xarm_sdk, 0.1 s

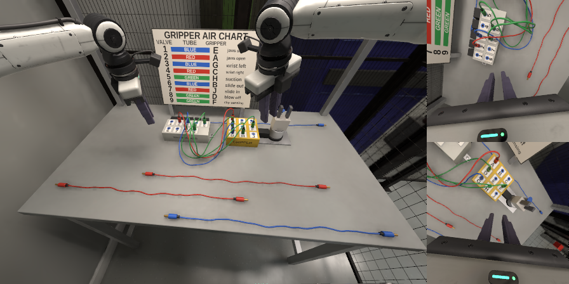R 535 -189 1065, 18 -25 -95, 45 -84 30, 25. L 586 208 1024, 16 -2 -99, -94 -31 -15, 20. Camera 150 -2 1358, 68 -2 -73, -3 -100 0
right.set_servo_cartesian([534.9, -188.8, 1064.7, 162.3, -2.2, 28.8])
right.set_gripper_position(163)
left.set_servo_cartesian([585.9, 208.4, 1024.1, -171.4, -4.0, -72.5])
left.set_gripper_position(130)

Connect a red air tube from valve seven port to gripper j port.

right.set_servo_cartesian([505.0, -214.1, 1069.6, 161.4, 5.5, 34.3])
left.set_servo_cartesian([566.4, 212.7, 1020.1, -171.3, 2.8, -74.5])
left.set_gripper_position(163)
